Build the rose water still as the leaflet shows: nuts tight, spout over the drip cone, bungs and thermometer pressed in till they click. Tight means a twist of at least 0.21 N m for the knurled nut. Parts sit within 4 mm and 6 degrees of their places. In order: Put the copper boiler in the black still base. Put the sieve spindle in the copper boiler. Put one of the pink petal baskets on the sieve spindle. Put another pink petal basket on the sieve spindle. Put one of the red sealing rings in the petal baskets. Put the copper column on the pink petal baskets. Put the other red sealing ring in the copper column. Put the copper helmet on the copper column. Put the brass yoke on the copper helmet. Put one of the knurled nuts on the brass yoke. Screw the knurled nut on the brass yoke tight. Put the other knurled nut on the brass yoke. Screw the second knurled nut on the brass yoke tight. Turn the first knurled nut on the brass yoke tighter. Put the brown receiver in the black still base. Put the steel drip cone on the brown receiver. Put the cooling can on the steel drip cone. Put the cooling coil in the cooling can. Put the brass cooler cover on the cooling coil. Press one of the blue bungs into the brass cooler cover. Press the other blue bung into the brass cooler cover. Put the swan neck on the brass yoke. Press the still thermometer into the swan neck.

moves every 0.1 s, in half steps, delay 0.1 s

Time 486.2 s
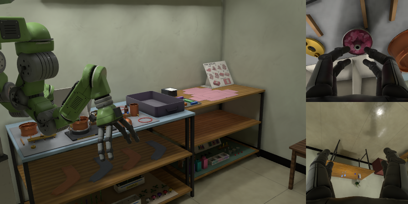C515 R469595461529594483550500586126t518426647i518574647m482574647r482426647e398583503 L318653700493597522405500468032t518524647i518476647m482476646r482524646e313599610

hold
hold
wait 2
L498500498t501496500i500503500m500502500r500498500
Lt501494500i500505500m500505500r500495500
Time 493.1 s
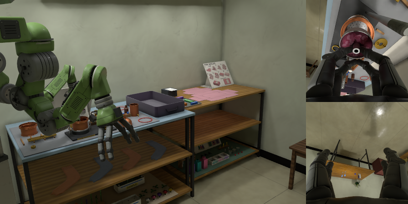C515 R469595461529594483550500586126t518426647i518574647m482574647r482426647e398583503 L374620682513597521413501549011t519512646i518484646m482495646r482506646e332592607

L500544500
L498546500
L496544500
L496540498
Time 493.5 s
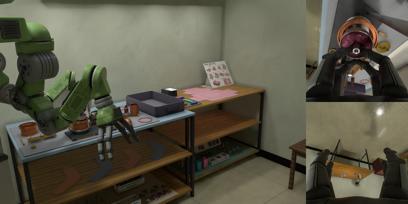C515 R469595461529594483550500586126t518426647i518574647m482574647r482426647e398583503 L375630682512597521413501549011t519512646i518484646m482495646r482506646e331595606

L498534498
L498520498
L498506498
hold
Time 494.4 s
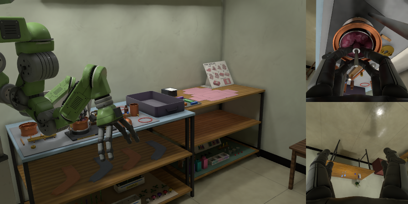C515 R469595461529594483550500586126t518426647i518574647m482574647r482426647e398583503 L374637681512597522412500548013t519513646i518483646m482494646r482507646e330597604

Lt500502499i500498499m500498499r500502499
L500500500t500503500i500497500m500497500r500502500
Lt500509500i500491500m500487500r500513500
L498496498t500509501i500491501m500485501r500515501
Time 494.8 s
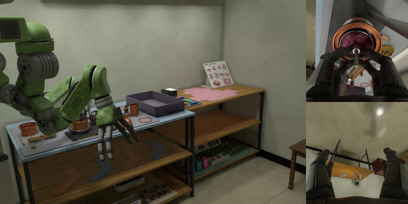C515 R469595461529594483550500586126t518426647i518574647m482574647r482426647e398583503 L375637682512597521412500548019t519516646i518481646m482491646r482509646e330597604

L498478498i500494500
L500454500i500499500m500493500
L500420502i500502500r500503500
L496396502m500498500
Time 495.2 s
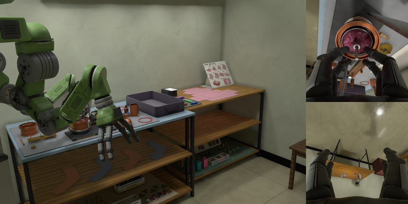C515 R469595461529594483550500586126t518426647i518574647m482574647r482426647e398583503 L375631682512597522412500548033t519524647i518474646m482477647r482523647e330596605

L490382503
L484382507502496500500
L465394514504492500500
L441410520504488500500
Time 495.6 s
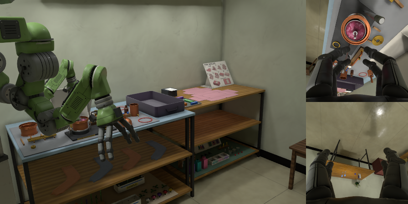C515 R469595461529594483550500586126t518426647i518574647m482574647r482426647e398583503 L373608683513596524412500547032t519524647i518476646m482476647r482524647e332588610

L412434529506482500500
L392456536508476500500
L382476537510474499500
L379480539508472498500
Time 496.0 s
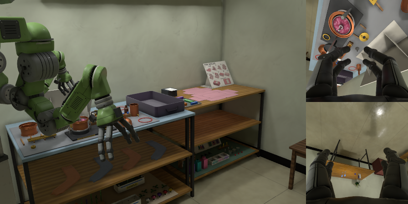C515 R469595461529594483550500586126t518426647i518574647m482574647r482426647e398583503 L354596689509595530406498534032t519524647i518476646m482476647r482524647e327582613

L377480539506472500500
L377474543502472502500
L377468543498472504500
L377460545496470504500
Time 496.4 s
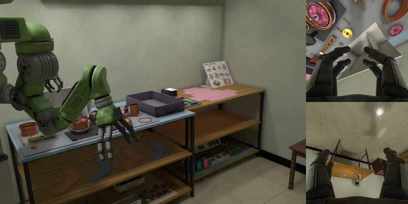C515 R469595461529594483550500586126t518426647i518574647m482574647r482426647e398583503 L329591698503594534401498515032t519524647i518476646m482476647r482524647e318581617

L377462543496468504500
L379466541498466504500
L383478543502464504500
L383488547506460502500
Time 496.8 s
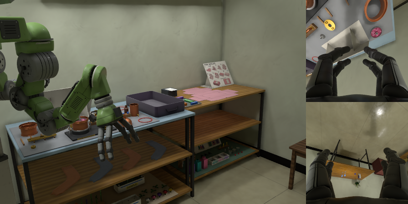C515 R469595461529594483550500586126t518426647i518574647m482574647r482426647e398583503 L304584707494595530400496492032t519524647i518476646m482476647r482524647e308572625

L385500549510456503500
L387508547512456503500
L399522544514458501500
L414538539514462501500
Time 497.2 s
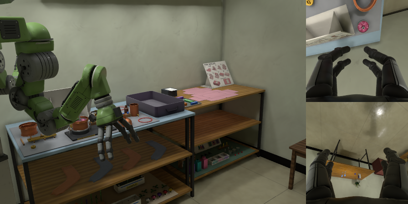C515 R468595461529594483550500586126t518426647i518574647m482574647r482426647e398583503 L279585717483593532407496463032t519524647i518476646m482476647r482524647e299569633

L430568532512470501500
L446594525510478501500
L467618514508486500500
L484630507
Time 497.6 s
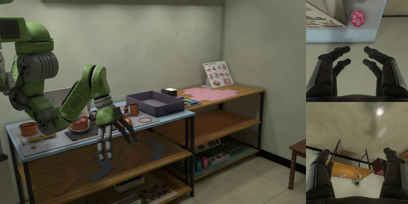C515 R468595461529594483550500586126t518426647i518574647m482574647r482426647e398583503 L265600724477591533417499445032t519524647i518476646m482476647r482524647e294572634

L496634500504498502500
L502632498
L504628494504500500500
L502618494e503522480
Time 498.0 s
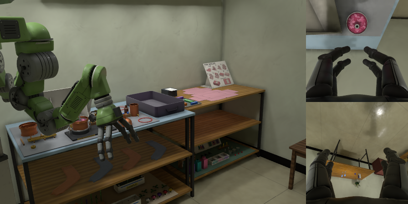C515 R468595461529594483550500586126t518426647i518574647m482574647r482426647e398583503 L263627725475591534418499443032t519524647i518476646m482476647r482524647e294581629

L502594494
L504562496
L504532496
L504510496
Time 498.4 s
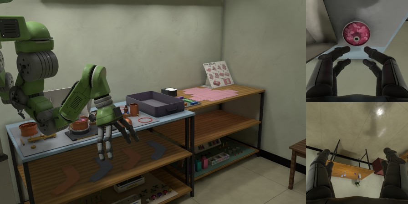C515 R468595461530594483550500586126t518426647i518574647m482574647r482426647e398583503 L263644724475591534418499443032t519524647i518476646m482476647r482524647e294584627

hold
hold
hold
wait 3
L502498498
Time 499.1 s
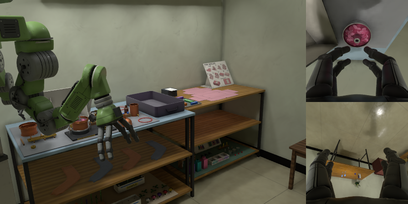C515 R468595461530594483550500586126t518426647i518574647m482574647r482426647e398583503 L264645724476590535418500443032t519524647i518476646m482476647r482524647e294585627

hold
hold
hold
L502516498
L502534496
